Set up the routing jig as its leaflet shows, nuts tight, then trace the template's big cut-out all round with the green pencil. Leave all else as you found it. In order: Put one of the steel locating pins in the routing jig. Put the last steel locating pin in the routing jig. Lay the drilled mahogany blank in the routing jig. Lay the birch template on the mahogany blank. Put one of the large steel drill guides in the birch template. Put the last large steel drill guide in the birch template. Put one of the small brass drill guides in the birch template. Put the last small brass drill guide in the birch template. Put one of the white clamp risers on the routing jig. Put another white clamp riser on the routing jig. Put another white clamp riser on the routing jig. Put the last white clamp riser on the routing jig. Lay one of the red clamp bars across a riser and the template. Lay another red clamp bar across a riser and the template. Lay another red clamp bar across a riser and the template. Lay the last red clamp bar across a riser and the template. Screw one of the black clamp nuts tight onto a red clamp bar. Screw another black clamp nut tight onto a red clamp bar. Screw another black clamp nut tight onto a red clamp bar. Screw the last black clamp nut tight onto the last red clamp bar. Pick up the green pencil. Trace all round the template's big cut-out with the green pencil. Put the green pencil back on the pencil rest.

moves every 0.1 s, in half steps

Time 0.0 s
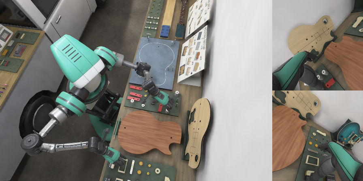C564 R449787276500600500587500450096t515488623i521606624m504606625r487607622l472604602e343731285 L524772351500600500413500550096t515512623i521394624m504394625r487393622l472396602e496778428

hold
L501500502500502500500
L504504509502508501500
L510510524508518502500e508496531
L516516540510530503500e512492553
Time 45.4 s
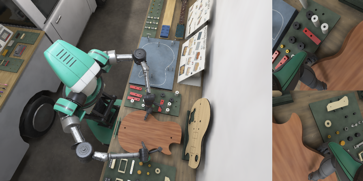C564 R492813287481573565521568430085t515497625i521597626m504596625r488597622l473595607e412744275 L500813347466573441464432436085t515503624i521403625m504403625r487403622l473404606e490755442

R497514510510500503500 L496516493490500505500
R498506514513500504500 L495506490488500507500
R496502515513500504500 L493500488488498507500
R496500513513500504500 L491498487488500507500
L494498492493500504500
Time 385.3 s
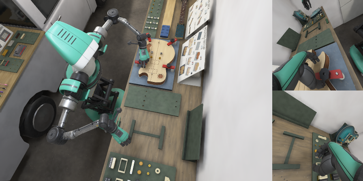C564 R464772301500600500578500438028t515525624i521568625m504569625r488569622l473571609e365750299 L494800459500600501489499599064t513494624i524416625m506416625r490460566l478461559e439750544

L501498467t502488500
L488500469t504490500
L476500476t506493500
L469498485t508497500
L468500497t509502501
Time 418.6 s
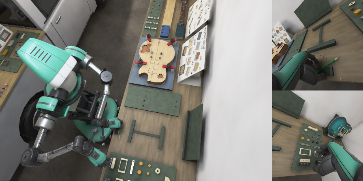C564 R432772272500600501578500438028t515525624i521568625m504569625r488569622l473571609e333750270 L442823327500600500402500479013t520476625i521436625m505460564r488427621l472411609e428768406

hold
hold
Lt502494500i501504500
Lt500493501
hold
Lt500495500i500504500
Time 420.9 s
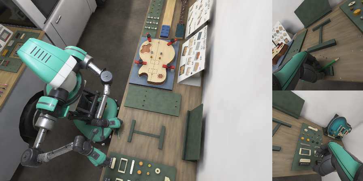C564 R432772272500600500578500438028t515525624i521568625m504569625r488569622l473571609e333750270 L441823327500600500402500479006t520474626i521444625m505460564r488427621l472411609e428768406

Lt508511499
Lt508512499i500496500
Lt499509499i500496500
Lt494500499i500496500
Lt493496499
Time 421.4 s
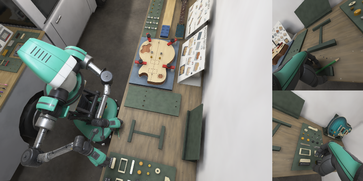C564 R432772272500600500578500438028t515525624i521568625m504569625r488569622l473571609e333750270 L442823327500600500402500479022t523486625i521438625m505460564r488427621l472411609e428768406

Lt496494500
Lt498496500
Lt500497500
Lt500498500
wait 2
L499488502l501500500
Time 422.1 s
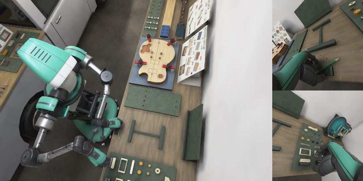C564 R432772272500600500578500438028t515525624i521568625m504569625r488569622l473571609e333750270 L442823327500600500402500479016t521480625i521437625m505460564r488427621l472411609e428768406

L498478501
L496476505500502500500
L496480507500504500500
L496488505l499500500
hold
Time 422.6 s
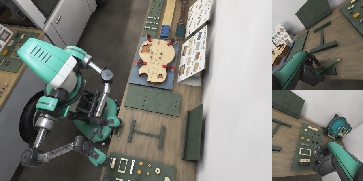C564 R432772272500600500578500438028t515525624i521568625m504569625r488569622l473571609e333750270 L441818328500600500402500481016t521480625i521437625m505460564r488427621l473411609e429767408

hold
hold
Lt500501500i500497501l500497499
Lt498508501i499487502m500499502r500505498l500499500
Lt497519501i497472502m501499505r500519487l502517501
Lt495527500i495466499m501497509r501530468l506544487
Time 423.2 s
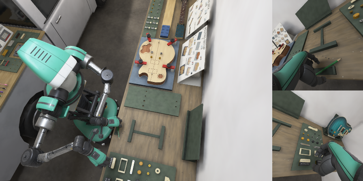C564 R432772272500600500578500438028t515525624i521568625m504569625r488569622l473571609e333750270 L441818328500600500402500481038t519491626i519417628m506459567r488440614l474422611e429767408

Lt496525497i495470496m501498507r502527453l507549462
Lm500498505r501512461l504530451
Lm500499503r500503477
Lm500499502r501500493l499498484
Lr501500498
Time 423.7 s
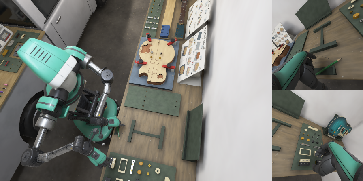C564 R432772272500600500578500438028t515525624i521568625m504569625r488569622l473571609e333750270 L441818328500600500402500481071t515512623i515395624m506457574r490460568l478462561e429767408

Lt500498501i500501500r501500498l501499498
L500502500t500488502i500506502
L500508500t500484501i500511502
L500508500t500486499i500511500
Lt500491494i500509498
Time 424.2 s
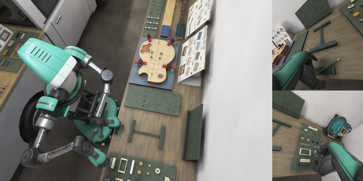C564 R432772272500600500578500438028t515525624i521568625m504569625r488569622l473571609e333750270 L441819328500600500402500481048t515496624i515408626m506457574r490460566l479461560e429767408

Lt500491488i500508492
Lt501490484i500511484
Lt501491487i501511484
Lt501489492i501510489
Lt501489497i502510496
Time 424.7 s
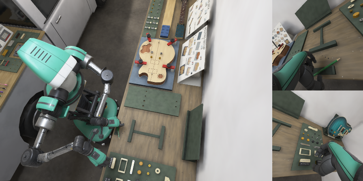C564 R432772272500600500578500438028t515525624i521568625m504569625r488569622l473571609e333750270 L441819328500600500402500481025t517481607i516424608m506457574r490460566l479461560e429767408

Lt501488499i501510499
Li501510500
Li500505500
Lt500501501i500501500
Lt499500498i501507497m500500498r500499498l500500499
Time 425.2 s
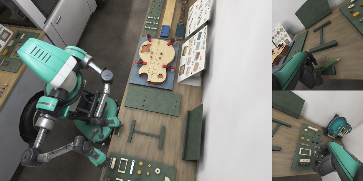C564 R432772272500600500578500438028t515525624i521568625m504569625r488569622l473571609e333750270 L441819328500600500402500481011t517472607i517434608m506457574r490460566l479461560e429767408

Lt500503500i500502500m499500500r499500500l500501500
Lt500499499i500502500m500500501l500501500
Lt501492498i501505498m500500498r500500498l500500498
Lt500496501i500501501m500500501r500500501l500499500
Lt501496499i501505499m500500499r500499500l500499499
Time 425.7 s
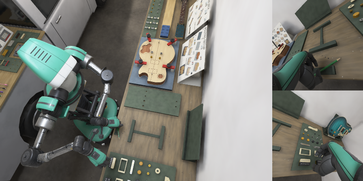C564 R432772272500600500578500438028t515525624i521568625m504569625r488569622l473571609e333750270 L441819328500600500402500481004t518467605i518440607m506457573r490460565l479461559e429767408

Lt500501502i499498502m500500502r500500502l500500501
L500500500t500501501
L499508502
L499514502
L501518502
L501520502
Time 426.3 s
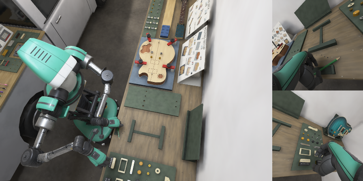C564 R432772272500600500578500438028t515525624i521568625m504569625r488569622l473571609e333750270 L441821328500600500402500481006t518468607i518438608m506457574r490460566l478461559e429769408

L501518502
L500516500500502500500
L501516498
L499514498e499500498
L498508499
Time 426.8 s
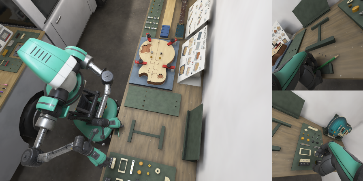C564 R432772272500600500578500438028t515525624i521568625m504569625r488569622l473571609e333750270 L441827328500600500402500482006t518468607i518438608m506457574r490460566l478461559e429770408

hold
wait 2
L500500500
L500502500
hold
L499502502
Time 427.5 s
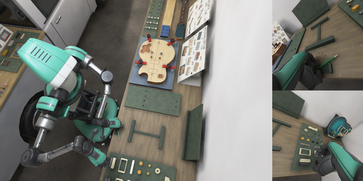C564 R432772272500600500578500438028t515525624i521568625m504569625r488569622l473571609e333750270 L441827328500600500402500482006t518468607i518438608m506457574r490460566l478461559e429770408

hold
hold
hold
Lt500495500i501505500
hold
hold
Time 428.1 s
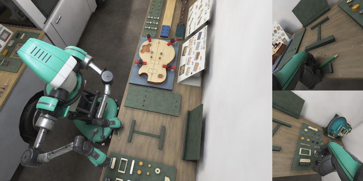C564 R432772272500600500578500438028t515525624i521568625m504569625r488569622l473571609e333750270 L441827328500600500402500482000t518464607i519442608m506457574r490460566l478461559e429770408

Lt500498500i500505500
Li500505500
Lt500499500i500505500
L498502499t500501499i500501499m500500499r500500499
Lt501498497i501502497m500500497r500500497l501500498
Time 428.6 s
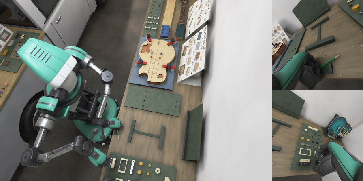C564 R432772272500600500578500438028t515525624i521568625m504569625r488569622l473571609e333750270 L441827328500600500402500482000t517464607i519446608m506457574r490460566l478461559e429770408

hold
L500500500t500496498i500504499m500500497r500500497l501499497
Lm500500497r500500497
L500500500m500500497r500500497l500500498
L500502500m500500497r500500497l500500498
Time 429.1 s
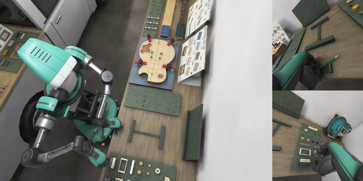C564 R432772272500600500578500438028t515525624i521568625m504569625r488569622l473571609e333750270 L441828328500600500402500482000t518464606i519447608m506457569r490460561l479460556e429770408

Lm500500497r500500497l500500498
Lm500500497r500499498l500499498
hold
Li501503498m500499498r500499499l500499498
hold
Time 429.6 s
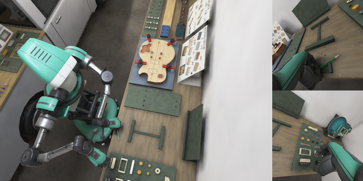C564 R432772272500600500578500438028t515525624i521568625m504569625r488569622l473571609e333750270 L441828328500600500402500482000t518464606i519447608m506456565r490459559l478459553e429770408

hold
Lr500499499
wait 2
L500494500
L499488502
L500484500
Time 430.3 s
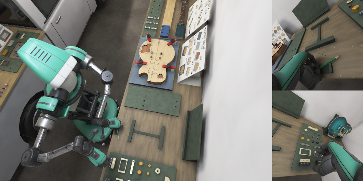C564 R432772272500600501578500438028t515525624i521568625m504569625r488569622l473571609e333750270 L441826328500600500402500482000t518463606i519446607m506456565r490458558l478459552e429770408

L500484500
L500490500
L500496500
hold
hold
L500488500
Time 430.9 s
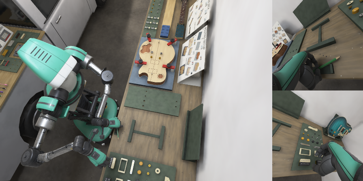C564 R432772272500600500578500438028t515525624i521568625m504569625r488569622l473571609e333750270 L441824328500600500402500482000t517463606i519446607m506456565r490458558l478459552e429769408

L500474500
L499462502
L505456504500502500500
L524464511498508499500
L547478518498516501500
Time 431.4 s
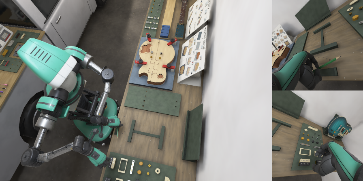C564 R432772271500600501578500438028t515525624i521568625m504569625r488569622l473571609e333750270 L443815329500600500401500485000t517463606i519446607m506456565r490458558l478459552e431766410

L562490524496520501500e535486554
L569496526496522501500t501497499r499499500
L569498526496522501500
L568500524496524501500
L566502525496524499500
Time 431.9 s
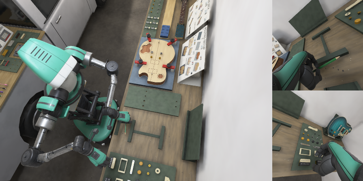C564 R432772272500600501578500438028t515525624i521568625m504569625r488569622l473571609e333751270 L461814336499600496400499506000t518463606i519447607m506456565r490458558l478459552e439764425

L562506524494522498500
L549514518496516501500
L533522514498510501500e506504523
L517526507498506499500
L508526502
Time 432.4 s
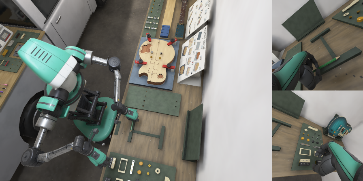C564 R432772272500600500578500438028t515525624i521568625m504569625r488569622l473571609e333751270 L473819340498600494402499519000t518463606i519446607m506456565r490458558l478459552e442765434

L504518501
hold
hold
hold
L498500499
L498504499
